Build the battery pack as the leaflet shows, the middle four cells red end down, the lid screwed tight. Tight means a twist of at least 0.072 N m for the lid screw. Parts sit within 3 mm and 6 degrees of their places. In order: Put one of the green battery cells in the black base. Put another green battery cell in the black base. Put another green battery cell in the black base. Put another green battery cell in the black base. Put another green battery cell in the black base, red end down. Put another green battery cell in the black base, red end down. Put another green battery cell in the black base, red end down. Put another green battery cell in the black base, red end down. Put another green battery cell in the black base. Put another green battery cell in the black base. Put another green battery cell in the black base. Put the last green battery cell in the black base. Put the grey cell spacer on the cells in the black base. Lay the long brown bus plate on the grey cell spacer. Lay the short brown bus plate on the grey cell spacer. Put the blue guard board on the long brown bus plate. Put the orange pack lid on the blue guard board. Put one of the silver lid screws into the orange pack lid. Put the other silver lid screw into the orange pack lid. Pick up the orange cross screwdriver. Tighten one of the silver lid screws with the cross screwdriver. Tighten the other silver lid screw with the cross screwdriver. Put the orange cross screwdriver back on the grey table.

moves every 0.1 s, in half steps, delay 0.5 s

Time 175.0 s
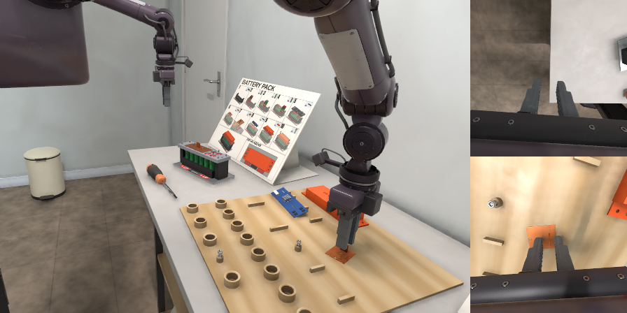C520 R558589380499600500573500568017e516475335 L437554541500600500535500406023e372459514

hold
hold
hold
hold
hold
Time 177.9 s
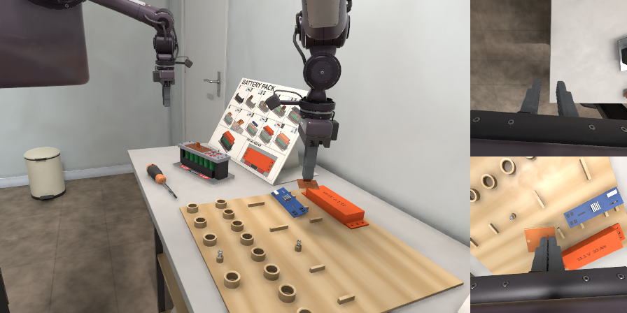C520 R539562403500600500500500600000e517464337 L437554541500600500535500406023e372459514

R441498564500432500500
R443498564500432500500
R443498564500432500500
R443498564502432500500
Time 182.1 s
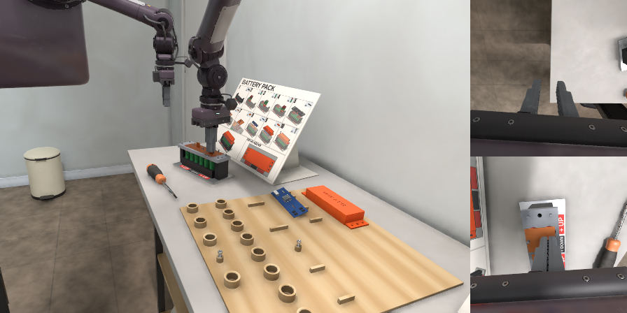C520 R484573470500600500430500428000e498461409 L436554541500600500535500406023e371459514

R502464496500500500520
R525460476500506500500
R558472448500514500500
R584484428500522500500
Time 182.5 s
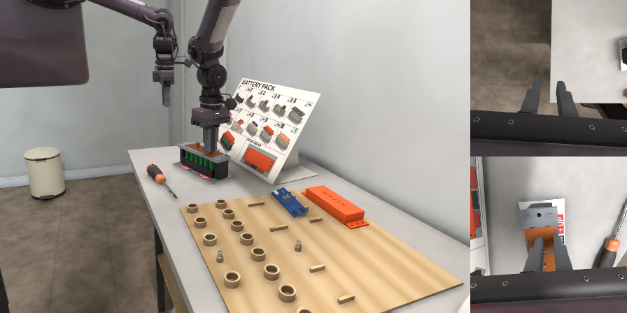C520 R484573470500600500430500428014e498461409 L436554541500600500535500406023e371459514

R595494419500524500500
R597498418500524500500e551512417
R595498419500526500500e547522412
R593500419500526500500e539526414
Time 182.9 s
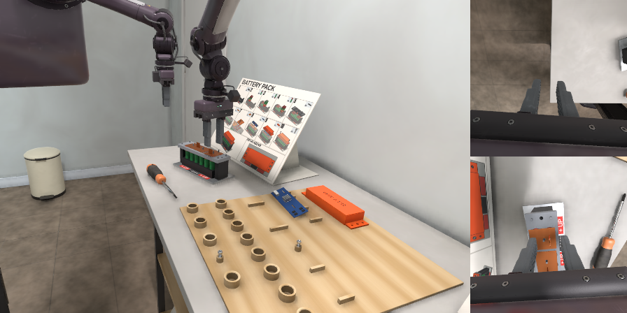C520 R487567467500600500428500430034e500457406 L436554541500600500535500406023e371459514

R593500419500524500500
R586506424500524500500
R577510436500524500500
R553528451500516500500e509532471
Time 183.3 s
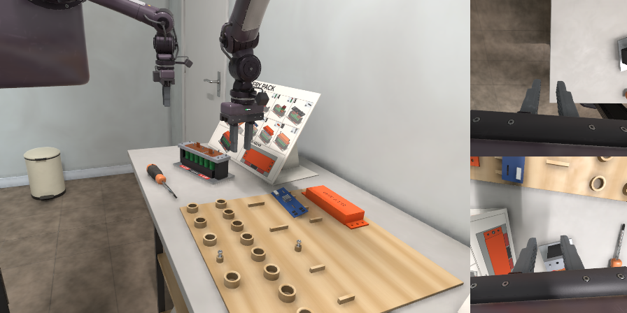C520 R508566449500600500417500445034e511456388 L437554541500600500535500406023e372459514

R531544473e507544489
R513550487e503534508
R502546496
R498530498
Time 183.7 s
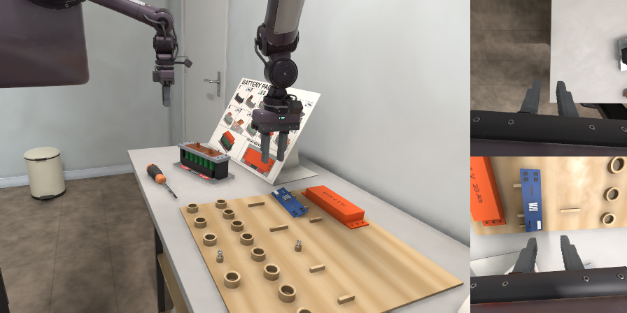C520 R527567433500600500408500462034e518459369 L436554541500600500535500406023e371459514

R496512498
hold
hold
R502510498505500488500
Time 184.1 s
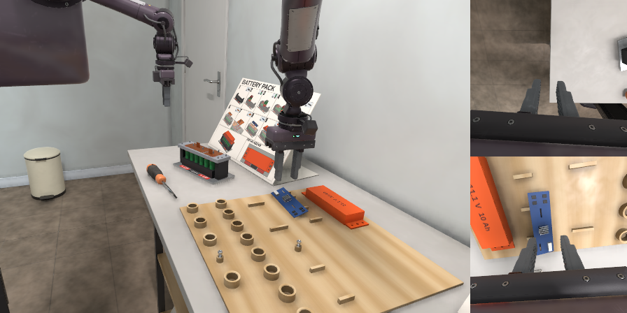C520 R534576427500600500406500466034e519466365 L437554541500600500535500406023e372458514

R504522500513500475500e502520478
R504530500518500464500e505532468
R508532501520500460500e503532472
R508530503515502471500e501532486
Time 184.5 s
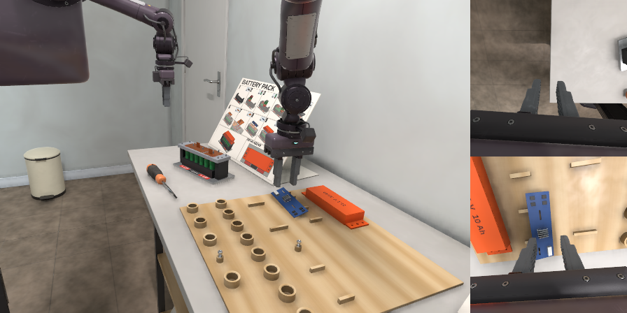C520 R534579427500600500406500466034e519468366 L436554541500600500535500406023e372458514

R506530503508502485466e498538498
R506516503e498526502
hold
hold
